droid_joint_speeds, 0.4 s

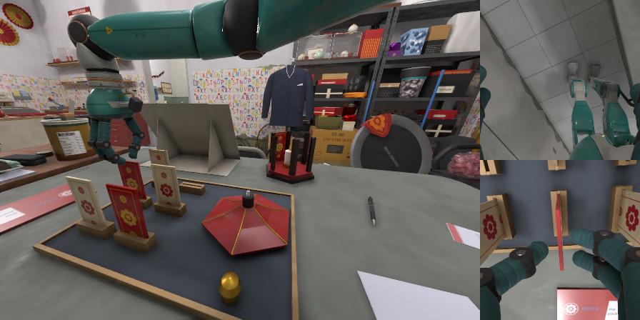R joints 101 40 -71 61 -92 89 105, 623 -136 149, 0 0 -100, -46 89 0, 21, tips 0 -19 145, 12 18 146, -12 19 146. L joints 109 80 -61 113 -69 103 -29, 426 236 332, 0 0 -100, 0 -100 0, 126, tips 0 75 145, 12 -74 147, -12 -74 147. Torso joints 433. Base. Head -46 20. Camera 168 -67 270, 66 -67 -34, -72 -70 0

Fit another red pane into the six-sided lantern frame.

[-0.08, -0.02, -0.02, -0.01, -0.04, -0.08, 0.00, 0.85, 0.000, 0.001, 0.001, 0.000, 0.002, 0.001, 0.000, 0.000, 0.001, 0.00, 0.00, 0.00, 0.00, 0.00, 0.00, 0.00, 0.00, 0.000, 0.000, 0.000, 0.000, 0.000, 0.000, 0.000, 0.000, 0.000, 0.000, 0.000, 0.000, 0.000, 0.00, 0.00]
